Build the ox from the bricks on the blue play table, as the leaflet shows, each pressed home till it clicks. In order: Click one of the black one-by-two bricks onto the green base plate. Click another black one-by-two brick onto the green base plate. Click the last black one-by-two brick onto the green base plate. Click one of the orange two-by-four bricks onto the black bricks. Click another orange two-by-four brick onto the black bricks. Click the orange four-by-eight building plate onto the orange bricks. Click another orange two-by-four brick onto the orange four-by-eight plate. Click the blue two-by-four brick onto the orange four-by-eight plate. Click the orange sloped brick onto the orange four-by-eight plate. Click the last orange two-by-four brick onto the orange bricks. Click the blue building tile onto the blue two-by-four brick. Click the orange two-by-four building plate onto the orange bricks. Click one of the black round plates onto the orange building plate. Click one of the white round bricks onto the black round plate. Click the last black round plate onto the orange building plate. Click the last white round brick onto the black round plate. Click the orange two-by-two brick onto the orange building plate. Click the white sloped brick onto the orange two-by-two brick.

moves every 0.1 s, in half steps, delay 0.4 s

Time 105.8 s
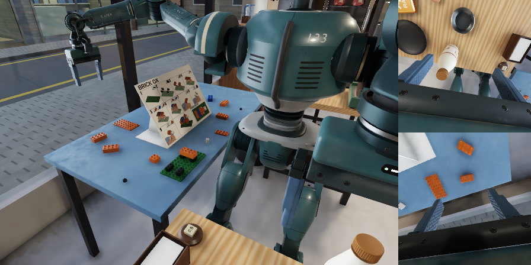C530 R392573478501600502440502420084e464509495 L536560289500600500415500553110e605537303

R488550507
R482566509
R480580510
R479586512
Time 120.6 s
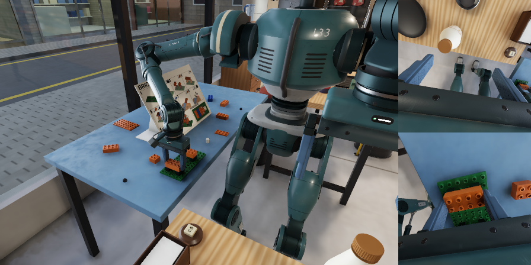C530 R478636423502600500414501551063e452551485 L548560310500600500416500554110e617536324

hold
hold
R500488500
R498470501
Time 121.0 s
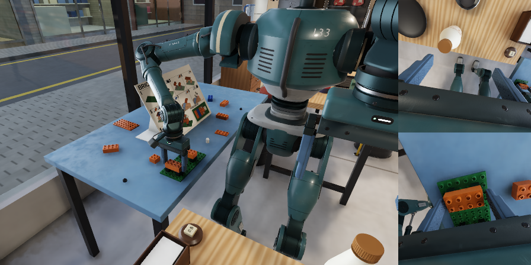C530 R478637423502600500414501552078e452552485 L548560310500600500416500554110e617536324

R495448504499502498500
R489432509499506498500
R474424518500512500500
R458424528500520500500
R447430536500526500500
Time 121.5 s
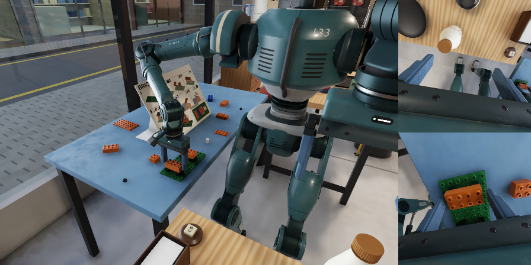C530 R478634423502600500414501551078e452550485 L548560310500600500416500554110e617536324

R444438542500528500500
R442442543500530500500
R440442544500532500500
R440442544500532500500e540454545
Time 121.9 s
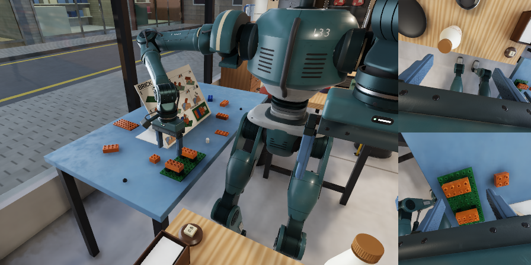C530 R472617427502600499421502561078e455535496 L548560310500600500416500554110e617536324

R440444544502530499500
R443444547502532499500
R445442550500532500500
R451440554500534500500
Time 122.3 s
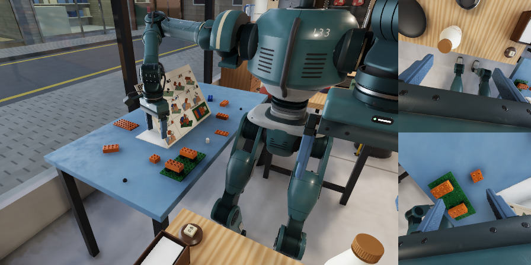C530 R461606435502600498434502575078e461524505 L548560310500600500416500553110e617536324

R456440554500534500500
R458440556501536502500
R459442558501536502500e537484524
R460444562502536499500
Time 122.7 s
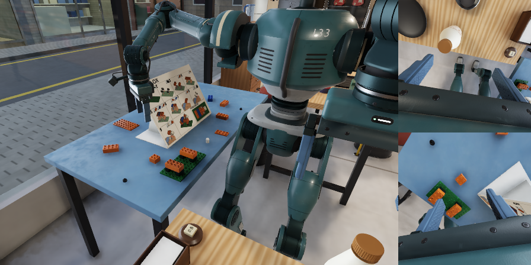C530 R448592446502600498456503590078e472515515 L548560310500600500416500554110e617537324

R461450566502536499500
R461466574500534500500
R462482581500532500500
R465494588500530500500
